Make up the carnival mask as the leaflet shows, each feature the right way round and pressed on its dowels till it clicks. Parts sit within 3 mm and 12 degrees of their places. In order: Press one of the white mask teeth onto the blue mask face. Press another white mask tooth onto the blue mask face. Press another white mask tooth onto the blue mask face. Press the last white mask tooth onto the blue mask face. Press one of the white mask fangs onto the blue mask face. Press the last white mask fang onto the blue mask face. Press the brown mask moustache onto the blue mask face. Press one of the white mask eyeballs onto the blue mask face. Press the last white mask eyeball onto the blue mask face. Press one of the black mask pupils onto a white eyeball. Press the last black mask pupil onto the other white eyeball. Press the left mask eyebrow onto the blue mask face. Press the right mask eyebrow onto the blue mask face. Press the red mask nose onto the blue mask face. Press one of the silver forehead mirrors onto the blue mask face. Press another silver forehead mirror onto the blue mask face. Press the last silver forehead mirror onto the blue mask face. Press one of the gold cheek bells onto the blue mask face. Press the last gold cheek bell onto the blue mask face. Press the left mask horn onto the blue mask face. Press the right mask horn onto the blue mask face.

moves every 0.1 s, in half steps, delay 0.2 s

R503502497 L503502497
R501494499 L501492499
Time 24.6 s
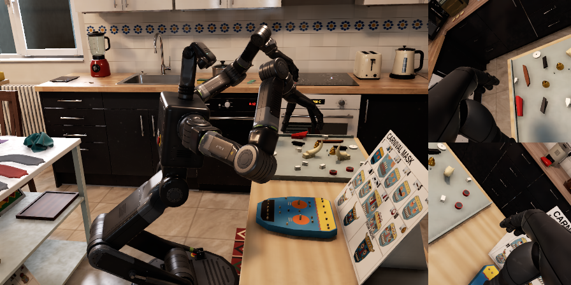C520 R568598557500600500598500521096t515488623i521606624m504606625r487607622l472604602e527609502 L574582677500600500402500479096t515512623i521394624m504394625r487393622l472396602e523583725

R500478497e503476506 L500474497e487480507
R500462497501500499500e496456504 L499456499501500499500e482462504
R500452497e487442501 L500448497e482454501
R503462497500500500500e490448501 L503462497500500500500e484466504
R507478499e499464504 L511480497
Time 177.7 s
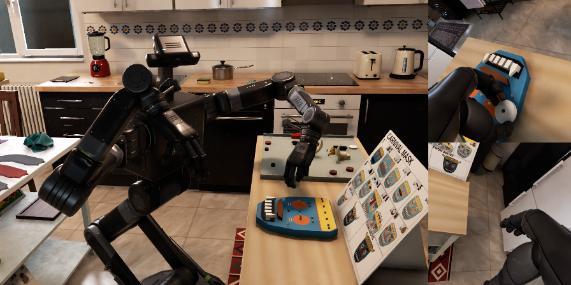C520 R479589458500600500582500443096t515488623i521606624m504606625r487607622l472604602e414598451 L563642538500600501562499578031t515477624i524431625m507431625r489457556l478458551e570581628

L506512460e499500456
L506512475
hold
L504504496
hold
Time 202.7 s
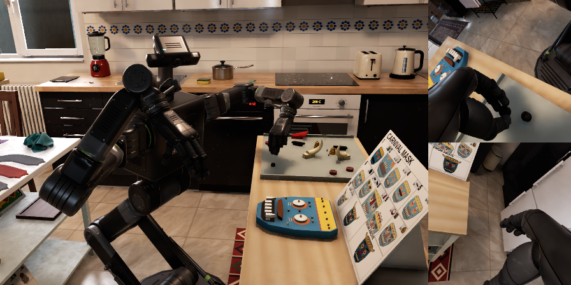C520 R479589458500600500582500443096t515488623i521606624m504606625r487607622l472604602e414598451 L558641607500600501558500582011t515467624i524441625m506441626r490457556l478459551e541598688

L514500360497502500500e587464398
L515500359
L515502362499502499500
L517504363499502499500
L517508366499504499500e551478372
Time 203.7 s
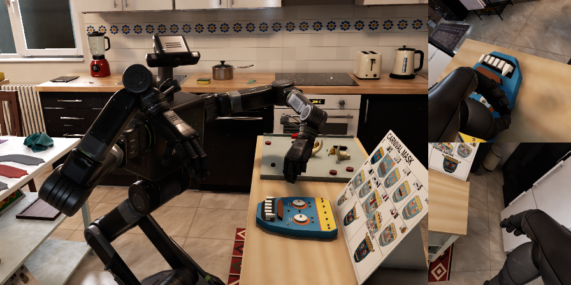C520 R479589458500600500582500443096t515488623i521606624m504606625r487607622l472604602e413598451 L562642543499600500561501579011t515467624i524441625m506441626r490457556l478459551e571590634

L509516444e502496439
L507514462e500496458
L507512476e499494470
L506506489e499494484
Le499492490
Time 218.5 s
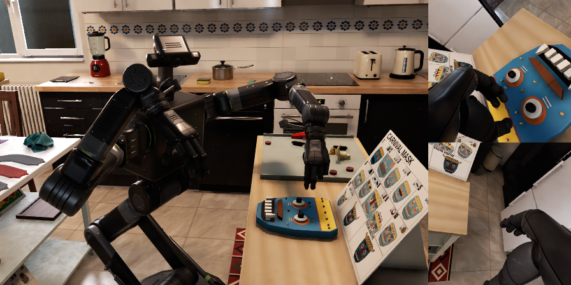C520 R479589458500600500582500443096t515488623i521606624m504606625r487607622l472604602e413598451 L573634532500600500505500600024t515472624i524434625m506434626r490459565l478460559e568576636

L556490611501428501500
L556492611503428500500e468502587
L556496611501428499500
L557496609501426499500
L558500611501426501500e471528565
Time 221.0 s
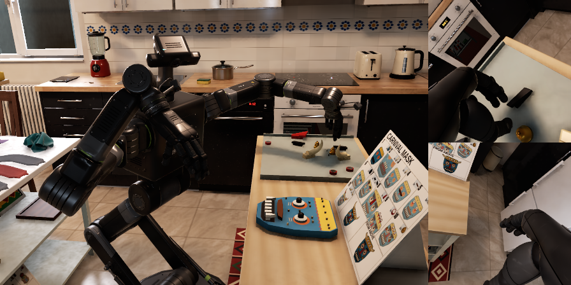C520 R479589458500600500582500443096t515488623i521606624m504606625r487607622l472604602e413598451 L631643655500600500460500408024t515472624i524434625m506434626r490460566l479460559e555588672

hold
hold
L504504501500500500500
hold
hold
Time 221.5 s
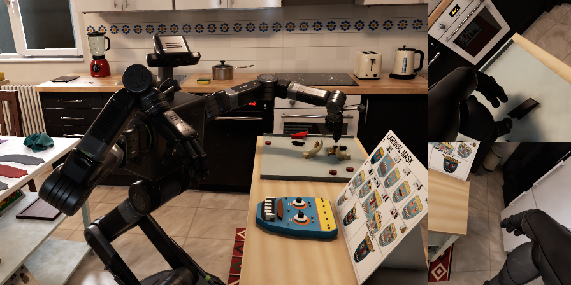C520 R479589458500600500582500443096t515488623i521606624m504606625r487607622l472604602e413598451 L632646658500600500468500405024t515472624i524434625m506434626r490460566l479460559e557589671

L513516499t500498500i500501500m500502500
L520530495t500494499i500503500m500504499r500500498l500500499
L523540495t500498500i500501500m500501500r501500500l500500501
L518540496t500495499i500503499m500503499r500500499l501500500
L511532500t500502500i500499500m501499500r500500501l501500501
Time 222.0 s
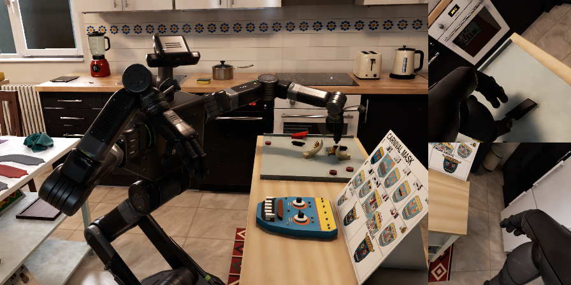C520 R479589458500600500582500443096t515488623i521606624m504606625r487607622l472604602e413598451 L635650658500600500468500405018t515469624i524436625m506436625r490460565l478460559e559589668

L506524500i500499500
L506514500t500503501
hold
hold
hold
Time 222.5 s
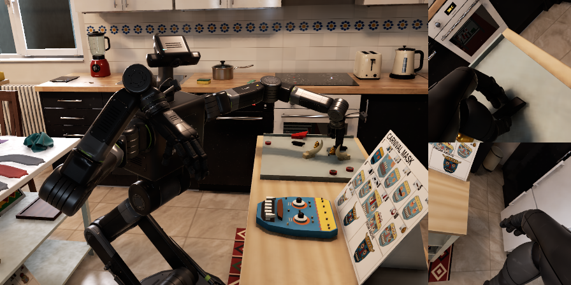C520 R479589458500600500582500443096t515488623i521606624m504606625r487607622l472604602e413598451 L635654658500600500468500405020t515471624i524435625m507435625r490460566l479461560e560591667

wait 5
L504506501500498500500t500494500i500504500m500505500
hold
L504506499t500494500i500504500m500505500
L504504499t500495500i500504500m500505500
Lt500500499i500503500m499500500
Lt500495498i499501499m499502499r500500499
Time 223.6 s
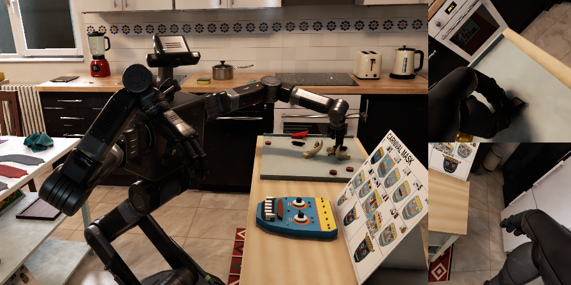C520 R479589458500600500582500443096t515488623i521606624m504606625r487607622l472604602e413598451 L635654658500600500469500405011t515466625i524439625m507440625r490460566l479461560e560591667

L504500501499500501500t501490497i499503499m499503498r500500497l500500497
L504492501t501490497m500504498
L504472501r500500497
L506460500i499505498r500500497l501500498
L506468500t500493498l501499498
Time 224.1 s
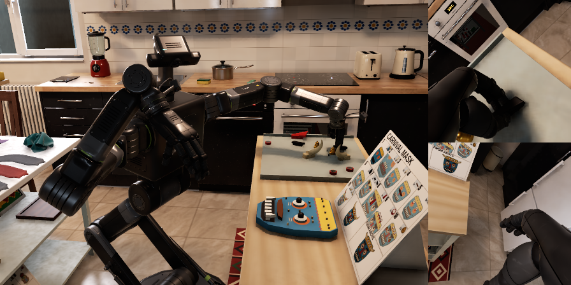C520 R479589458500600500582500443096t515488623i521606624m504606625r487607622l472604602e413598451 L635653658500600500468500405009t515464624i524439626m506440625r490460563l479460557e559590667

Lr500500497l501499498
L504500501i500504499r500500497l500500498
hold
Lr500499497l500500498
L501494496500502500500
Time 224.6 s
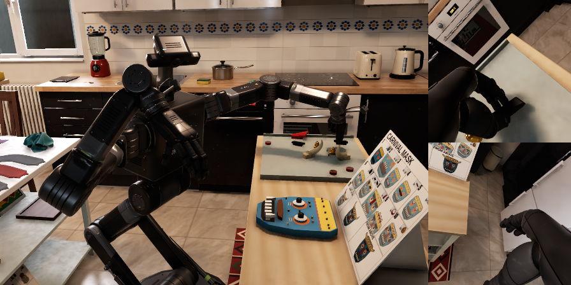C520 R479589458500600500582500443096t515488623i521606624m504606625r487607622l472604602e413598451 L635648658500600500468500405009t515465624i524440625m506441625r490460559l479460554e559589668

L496476484500506500500
L488456465500512500500t501492498r500499499l500499499
L478440440500520500500
L465436416500528500500
L456440395500534500500r499499499l500499499
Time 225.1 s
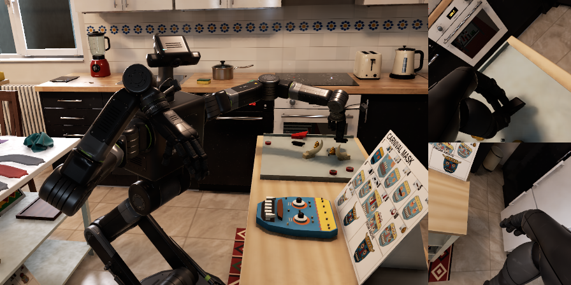C520 R479589458500600500582500443096t515488623i521606624m504606625r487607622l472604602e413598451 L633640652500600500462500408009t515465624i524440625m506441625r490459557l478459552e557588670

L447454384500540503500
L445466375500542503500e500480494
L443478371500544503500e504478487
L442488369499544501500e510474476
L442498369499544501500e513474470
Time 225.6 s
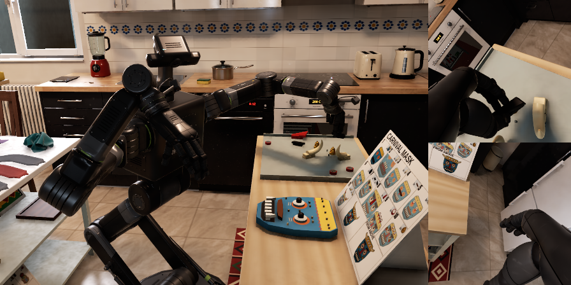C520 R479589458500600500582500443096t515488623i521606624m504606625r487607622l472604602e413598451 L621629628500600500438500422009t515464624i524440625m506441625r490458556l478458551e557584669

L442504369499544501500
L442510369499544501500
L440516371500544503500
L442518372499544501500e523474432
L442522369499544501500
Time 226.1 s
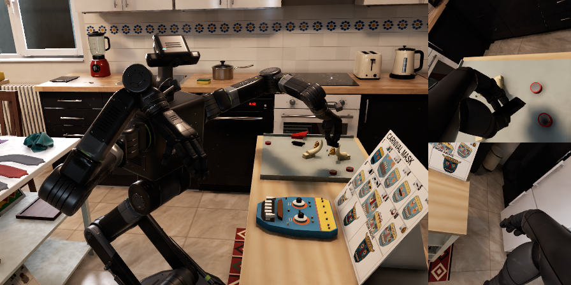C520 R479589458500600500582500443096t515488623i521606624m504606625r487607622l472604602e413598451 L605629594500600500412500452009t515464624i524440625m506441625r490458556l478458551e562579658

L442524372499542501500
L443528374499542501500
L443530374499544501500e518486407
L444534378499542501500e514488405
L446534382500540500500e509492398
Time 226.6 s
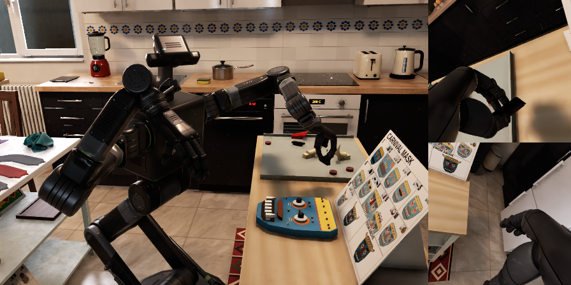C520 R479589458500600500582500443096t515488623i521606624m504606625r487607622l472604602e413598451 L591634566500600500402500482009t515464624i524440625m506441625r490458556l478458551e568576639

L450536389500538500500e506500404
L456534401499534501500
L463532413499530501500
L468530428497524500500
L476526442497520500500
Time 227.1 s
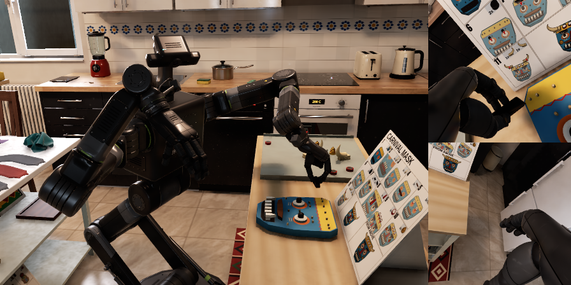C520 R479589458500600500582500443096t515488623i521606624m504606625r487607622l472604602e414598451 L579641540499600501401499513009t515464624i524440625m506441625r490458556l478458551e570578619

L482522459499514501500
L489514472500510500500
L494510483500506500500
hold
hold
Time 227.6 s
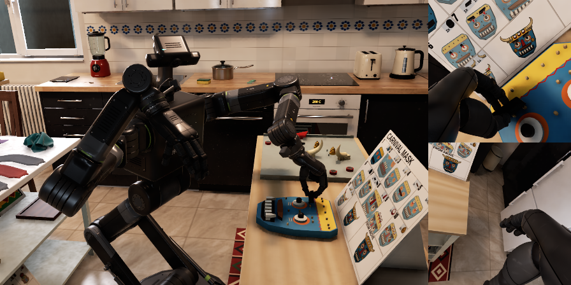C520 R479589458500600500582500443096t515488623i521606624m504606625r487607622l472604602e414598451 L573646528500600501404500526009t515464624i524440625m506441625r490458556l478458551e569581611

hold
hold
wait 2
Le496488490
hold
L503500500
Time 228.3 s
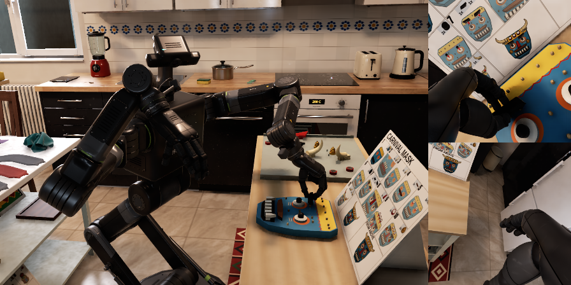C520 R479589458500600500582500443096t515488623i521606624m504606625r487607622l472604602e414598451 L573646528500600500404500527009t515464624i524440625m506441625r490458556l478458551e569580611

hold
hold
L501508501500498500500
L500512503500496500500
L500516503
L501514501
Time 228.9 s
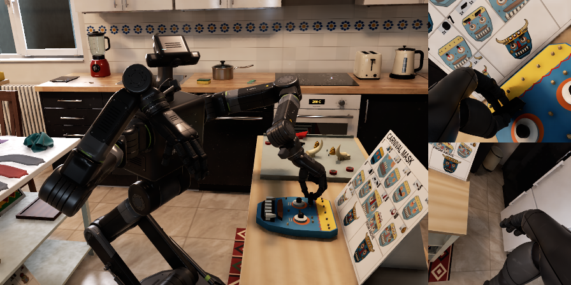C520 R479589458500600500582500443096t515488623i521606624m504606625r487607622l472604602e414598451 L573647528500600500403500526009t515464624i524440625m506441625r490458556l478458551e569580610

L503512500
L503510500
hold
L503506500
hold
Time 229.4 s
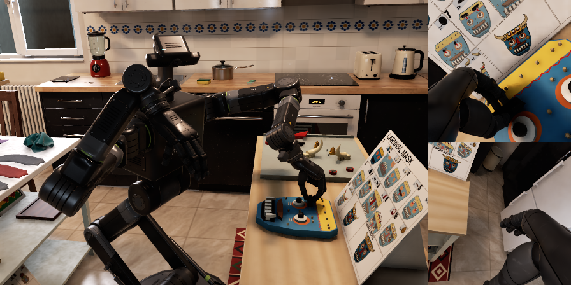C520 R479589458500600500582500443096t515488623i521606624m504606625r487607622l472604602e414598451 L573649528500600500403500525009t515464624i524440625m506441625r490458556l478458551e569581610

hold
L503516500t502487496i498507498m500506498
L503526500t502482493i498510496m500509496
L503526500t503481493r500499500
L503514500t503481493
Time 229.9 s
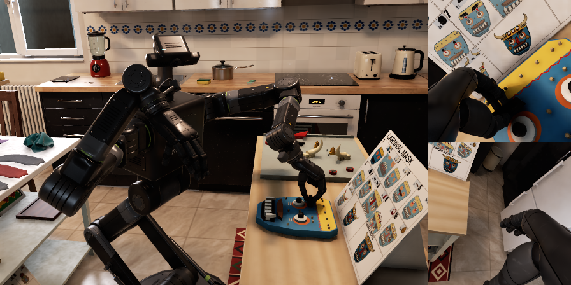C520 R479589458500600500582500443096t515488623i521606624m504606625r487607622l472604602e414598451 L573650528500600500403500525008t514464624i523441625m507442625r490458556l478458551e569582610

L503506500
L503498500
L503494500
hold
L501494499
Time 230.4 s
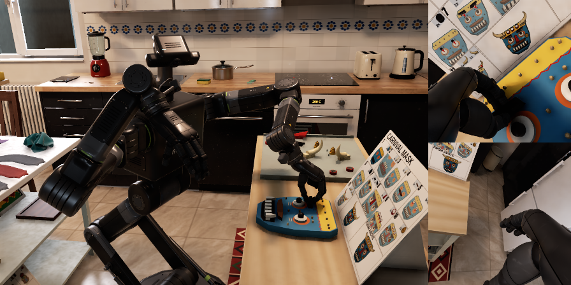C520 R479589458500600500582500443096t515488623i521606624m504606625r487607622l472604602e414598451 L573650528500600501403499525008t515464624i523441625m507441625r490457556l478458551e569582610

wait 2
L503498500
hold
L503500500t501490497i499505498m499504498
L503502500t499500500i500500501m500501500
Lt500501500i500499500m500499500
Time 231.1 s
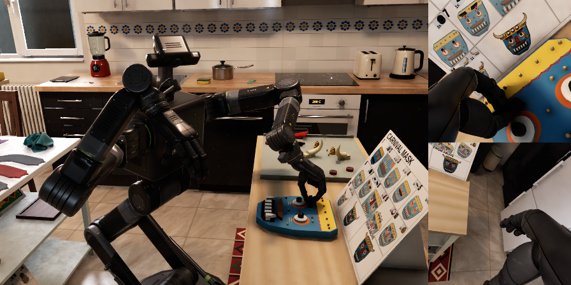C520 R479589458500600500582500443096t515488623i521606624m504606625r487607622l472604602e414598451 L573650528500600500403500525008t515464624i523441625m507441625r490457556l478458551e569582610

Lt500501500i500499500m500498500
L503500500t501501499i500498499m500498499
L503496500t501502500i500497500m500497500
L503486500t500503500i500497500e494480491
L503470503t500503500i500499500r500501501l500501501e492470491
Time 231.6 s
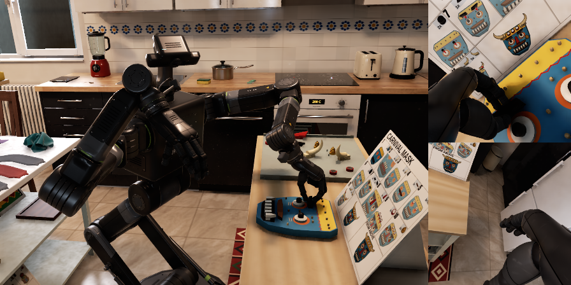C520 R479589458500600500582500443096t515488623i521606624m504606625r487607622l472604602e414598451 L573649528500600500403500526014t515467624i524438625m507438625r490457556l478458551e569582610

L518462513500496500500t500503500m500499500r500501502l500500503
L546468530500492500500r500502506l500501504
L580478553500484500500m499499500r500501504l501502506
L603484570499480501500i500499500r500502504e502490557
L612482583499476501500r500502503l500500502
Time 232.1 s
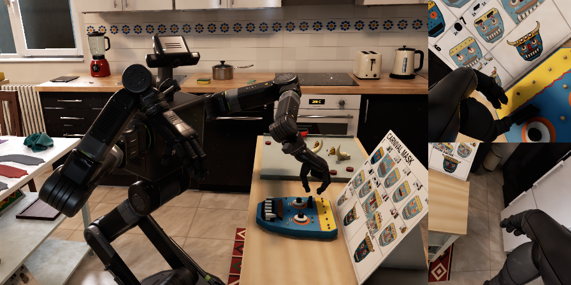C520 R479589458500600500582500443096t515488623i521606624m504606625r487607622l472604602e414598451 L579642533500600500402500521019t515471624i524436625m507436625r490459561l478459555e569578616

L611482587500474500500r500501503l500500502
L607484591500472500500
L602484596501472499500l501501502e494498557
L598486603500470500500r500499501e492498558
L591486610500470500500r500499501e490494558
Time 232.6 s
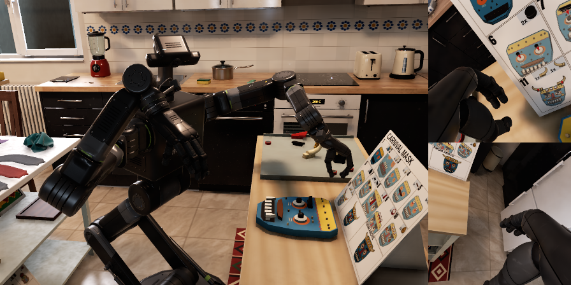C520 R479589458500600500582500443096t515488623i521606624m504606625r487607622l472604602e414598451 L604637553500600500400500500020t515471624i524435625m506436625r490461564l478460559e570579632

L584490617500468500500r500499501e487496561
L572488619501468499500
L560492624501466499500
L548492632501466501500
L536494636500464500500
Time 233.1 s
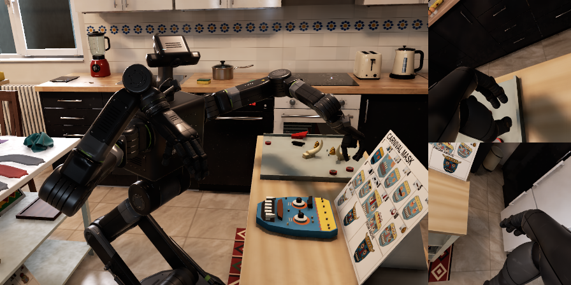C520 R479589458500600500582500443096t515488623i521606624m504606625r487607622l472604602e413598451 L623634581500600500403500474020t515471624i524435625m506436625r490460566l479461560e567580647

L521494639500464500500e470506575
L506498637500464500500e464506577
L492502640501464501500
L478506637501466501500
L466510634501468501500
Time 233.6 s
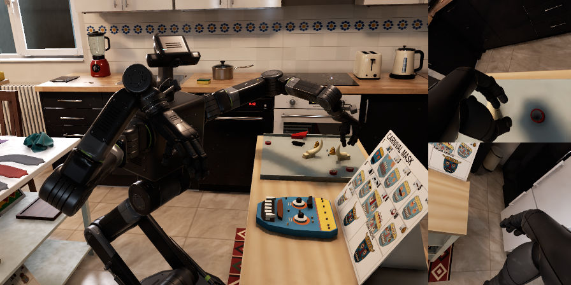C520 R479589458500600500582500443096t515488623i521606624m504606625r487607622l472604602e413598451 L626632617500600499417500444020t515471624i524435625m506436625r490460566l479461560e560584665

L455512631500468500500
L448514627500470500500
L440518621501472501500
L435522617501472501500
L433526605501474501500
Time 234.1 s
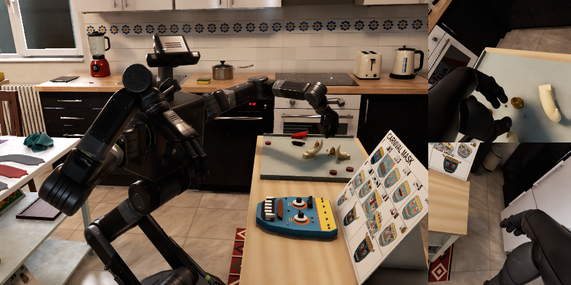C520 R479589458500600500582500443096t515488623i521606624m504606625r487607622l472604602e413598451 L613635647500600499433500426020t515471624i524435625m506436625r490460566l479461560e545594684

L434530596501478501500e416562554
L438532586501480501500e420562545
L446534573501484501500e423558536
L454532559500486500500
L463530545500490500500
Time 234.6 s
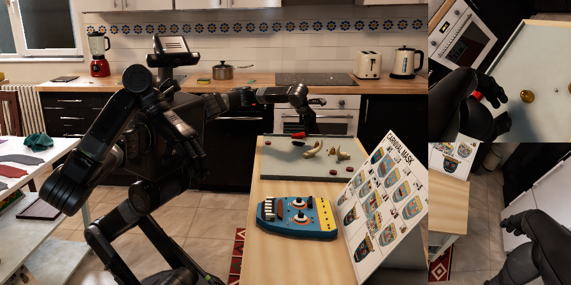C520 R479589458500600500582500443096t515488623i521606624m504606625r487607622l472604602e414598451 L599641667501600500446500416020t515471624i524435625m506436625r490460566l479461560e528607696

L474528534501492501500
L484520521
L494514511
L499508507499498501500
hold
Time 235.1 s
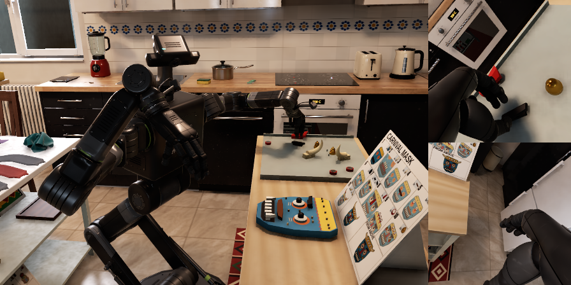C520 R479589458500600500582500443096t515488623i521606624m504606625r487607622l472604602e413598451 L592646674501600500450501413020t515471624i524435625m506436625r490460566l479461560e519612699

hold
hold
L511516494
L517530492
L520538492
L516538493
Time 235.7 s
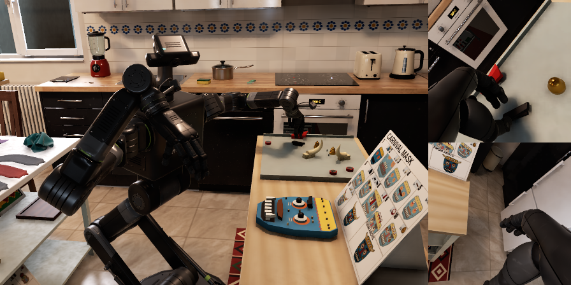C520 R479589458500600500582500443096t515488623i521606624m504606625r487607622l472604602e413598451 L593647674500600500451500413020t515471624i524435625m506436625r490460566l479461560e520611699

L511530494
L506522497e489512503
L506512500
hold
hold
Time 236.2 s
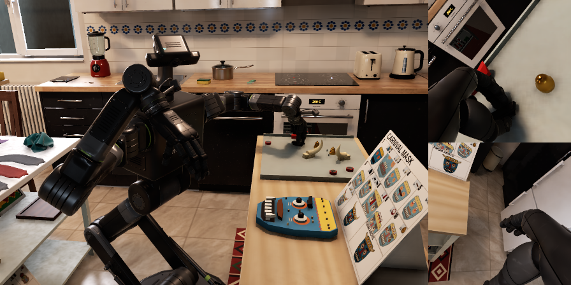C520 R479589458500600500582500443096t515488623i521606624m504606625r487607622l472604602e413598451 L595654673500600500451500413020t515471624i524435625m506436625r490460566l479461560e521611699

hold
L501504501501502501500t500498500i500501500m500502500
L501506501t500495500i500503500m500505500
hold
Lt500496500i500503500m500505500
Lt500496500i500503501m500505500
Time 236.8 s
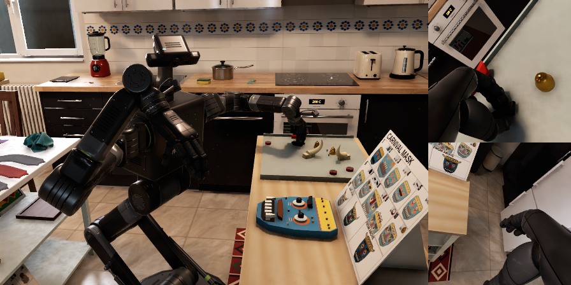C520 R479589458500600500582500443096t515488623i521606624m504606625r487607622l472604602e413598451 L595654673500600500450500413013t515467624i524438625m506439625r490460566l479461560e521611699

L503502500t500501500i500503501m500500499
L503498500i500504500m500499500
L503492500t500497499i500502499m500502499
L504474499t501491498i500502499m500505499r500500499l500500499
L504460499t501488497i499502499m500506498r500500497l500500497
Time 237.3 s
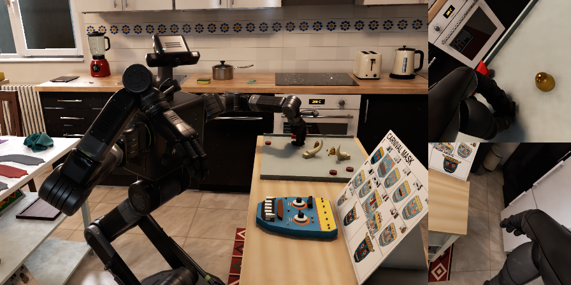C520 R479589458500600500582500443096t515488623i521606624m504606625r487607622l472604602e413598451 L595653673500600500451500413012t515468625i524442625m506440625r490460566l479461560e521611699

L504466499i499503499l501500497
Li499504499r500500497
Lr500500497l501499497
L504504501
Lr500500497l500500498
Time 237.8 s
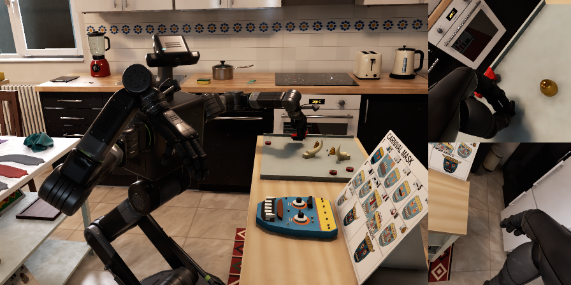C520 R479589458500600500582500443096t515488623i521606624m504606625r487607622l472604602e413598451 L595647673500600500450500413009t515465624i523441626m507441626r490460562l479461556e522610698

Lr500499497l500500498
L504502499
L514492486500502500500r500499498l500499498
L527482468500506500500
L546468444500510500500
L557460424500514500500r499499499l500499499
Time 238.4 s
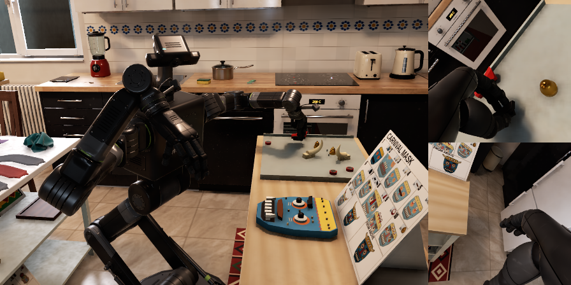C520 R479589458500600500582500443096t515488623i521606624m504606625r487607622l472604602e413598451 L596646672500600500450500413009t515465624i523441626m507441626r490459558l479460552e525609698

L567454406500516500500
L570454395500518500500
L572454385500520500500m499506498r500499499
L569456382500520500500e571436430
L562460380500522500500e566436427
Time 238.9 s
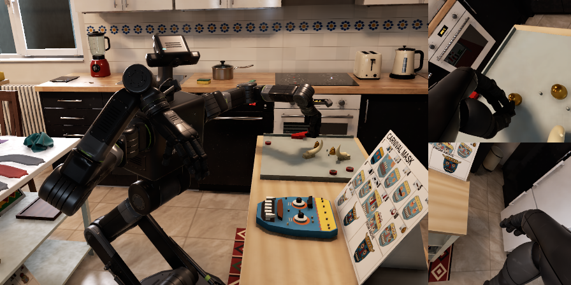C520 R479589458500600500582500443096t515488623i521606624m504606625r487607622l472604602e413598451 L609636652500600501440501420009t515465624i523441626m507441626r490458556l478458551e544595686

L558460379500522500500
L551464375499524501500
L545466372497524500500
L537468369499524499500
L532468365499526499500e535456410
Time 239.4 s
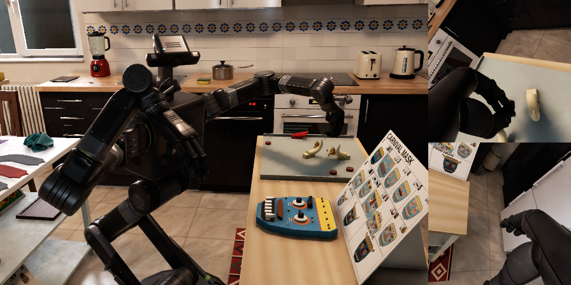C520 R479589458500600500582500443096t515488623i521606624m504606625r487607622l472604602e413598451 L622626622499600501426500432009t515465624i523441626m506442626r490457556l478458551e559582666

L522472363500526500500e529458407
L513474364500526500500t500491497e522460408
L500480363500526500500
L491482363499526499500
L480488363499528499500
